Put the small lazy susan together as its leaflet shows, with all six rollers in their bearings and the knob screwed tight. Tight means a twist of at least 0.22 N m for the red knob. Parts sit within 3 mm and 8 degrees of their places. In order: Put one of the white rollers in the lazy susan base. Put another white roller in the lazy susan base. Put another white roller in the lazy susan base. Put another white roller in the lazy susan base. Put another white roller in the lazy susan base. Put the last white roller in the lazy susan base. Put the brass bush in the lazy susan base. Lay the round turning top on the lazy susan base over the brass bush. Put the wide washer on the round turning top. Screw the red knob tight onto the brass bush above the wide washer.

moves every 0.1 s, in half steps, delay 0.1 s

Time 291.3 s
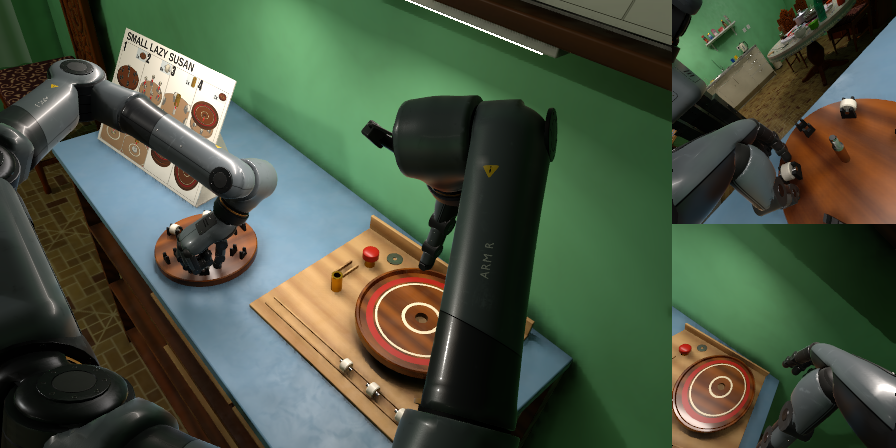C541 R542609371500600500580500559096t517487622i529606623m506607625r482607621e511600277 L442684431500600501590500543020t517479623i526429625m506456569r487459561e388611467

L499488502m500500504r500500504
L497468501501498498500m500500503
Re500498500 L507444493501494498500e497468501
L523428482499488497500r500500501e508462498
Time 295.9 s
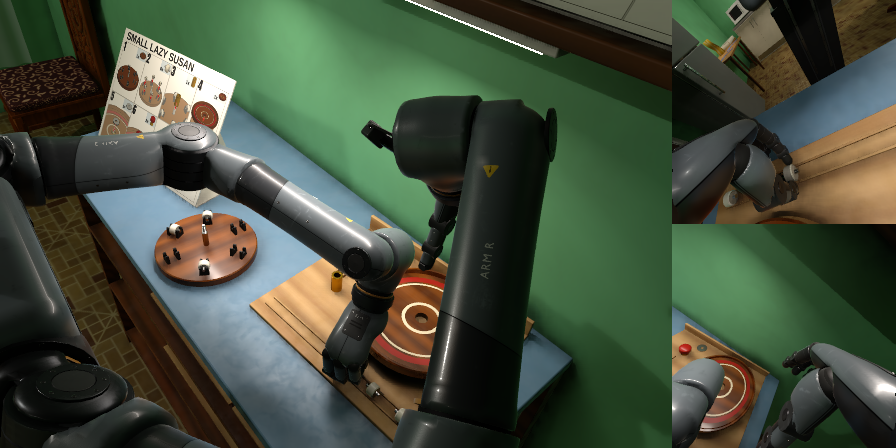C541 R542609371500600500580500559096t517487622i529606623m506607625r482607621e511600277 L511686377511599511553485584011t517474623i525437625m506457574r487460567e444618428

Lt499500500i500501500
Lt500494499i499506498r500500499
Lt501487497i499510496m500500497r500500497
Lt502484496i499514495
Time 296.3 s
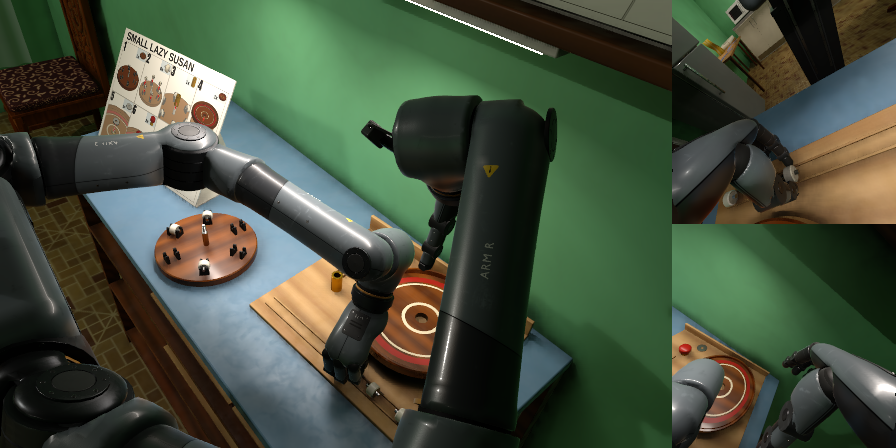C541 R542609371500600500580500559096t517487622i529606623m506607625r482607621e511600277 L511686377511599511553485584009t516474623i525440625m506457574r487460567e444618428

Li499513495m500500497r500500497
L500496500t503484496i499514495m500500497r500500497
L502488501500498500500m500500497r500500497
L502470501500496500500m500500497r500500497
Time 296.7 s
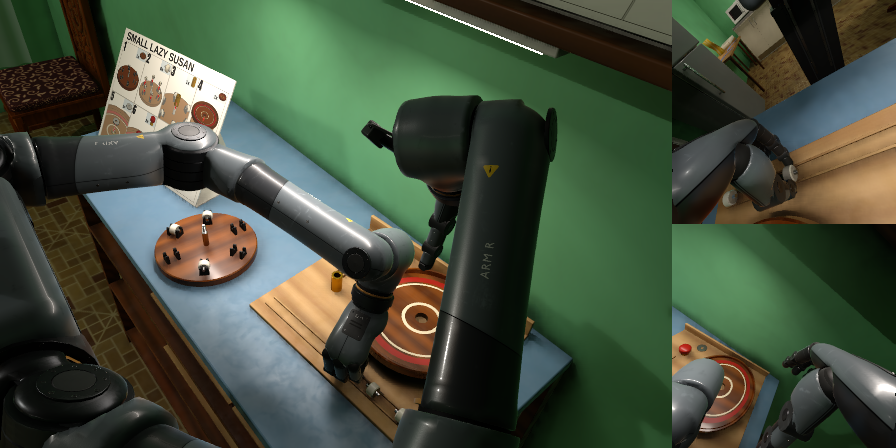C541 R542609371500600500580500559096t517487622i529606623m506607625r482607621e511600277 L511686377511599511553485584007t516472623i525440625m506456571r487460563e444618428

L499452502500492500500e496474514
L490434513499482502500i499515494m500500497r500499497e483460534
L479426529498472503500
L466442554496466502500
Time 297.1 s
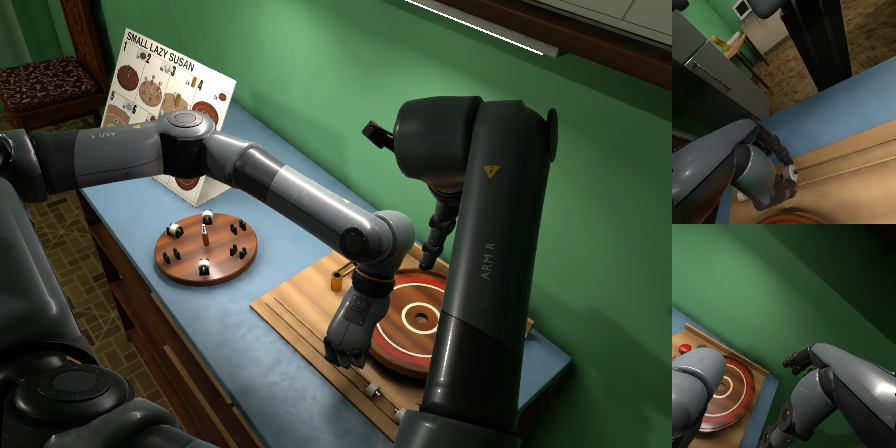C541 R542609371500600500580500559096t517487622i529606623m506607625r482607621e511600277 L510676378510599511546485587007t516471623i525440625m506456567r487459559e443613432

L457468572496464502500t504485496m500499498r500499498
L449488581496462502500e423488582
L446496582496464502500e417488573
L445498581496464502500e415490565
